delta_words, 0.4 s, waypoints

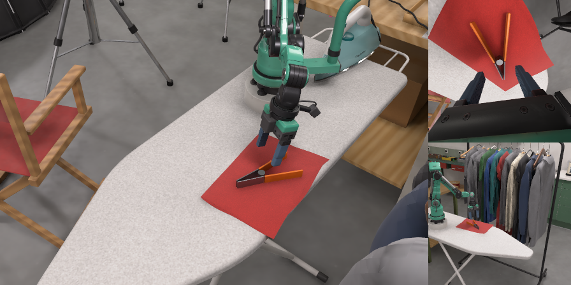R 115 659 677, -19 98 -8, 41 0 -91, 52. Camera 1622, 0 68 73, 100 0 0

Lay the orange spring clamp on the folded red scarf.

R right 2 up 34 away 2 tipaway 0 open 3
